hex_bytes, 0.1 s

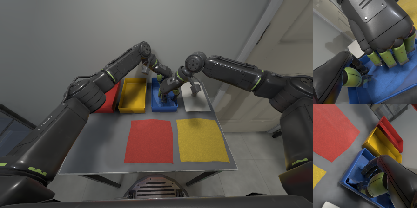R 65 442 389, 13 99 10, -99 13 -3, 24, tips 15 27 124, 21 67 126, 4 66 125, -13 67 122, -28 69 109. L 41 444 493, 0 100 4, -100 0 -2, 0, tips 16 -39 126, 22 -52 126, 4 -48 126, -12 -47 122, -28 -49 109. Base. Camera 488, 0 77 63, 100 0 0

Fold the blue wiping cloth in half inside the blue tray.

7F980581280E7F4801D0A8008268008007D48008007DF8008007E08008067DF800800800800800800800FFF800800800800800800800800800800800800800800800800800800
